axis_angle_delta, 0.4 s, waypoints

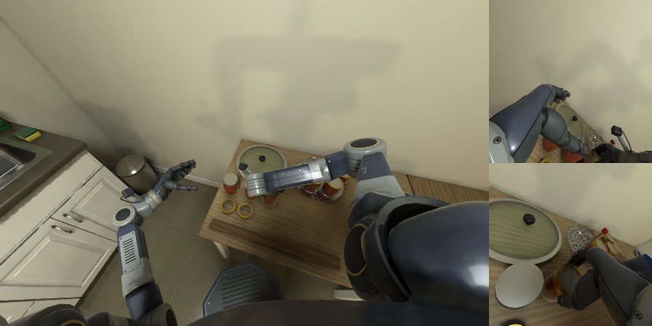R 419 -213 100, 3 -2 -100, 46 -89 4, 63, tips 14 7 125, 24 84 125, 6 86 125, -10 43 56, -22 42 51. L 480 91 235, 4 -100 -7, -100 -4 0, 96, tips 15 12 123, 21 -106 124, 4 -106 126, -12 -107 122, -27 -103 103. Base. Camera 107 -17 742, 60 -14 -79, -23 -97 0

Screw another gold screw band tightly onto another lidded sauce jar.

right position: 0.0 -0.1 0.2; rotation: 0.00 0.02 -1.00 21.8; gripper: 4.7; thumb: 0.2 3.7 -0.7; index: -0.2 -1.7 -0.2; middle: 0.1 -1.8 -0.3; ring: 0.0 0.0 0.0; little: 0.1 -0.1 0.1
left position: 0.0 0.0 0.0; thumb: 0.1 0.1 0.0; index: 0.0 0.1 0.1; middle: 0.0 0.0 0.0; ring: 0.0 0.0 0.0; little: -0.1 -0.1 0.0
base: 0.0 0.0 0.0
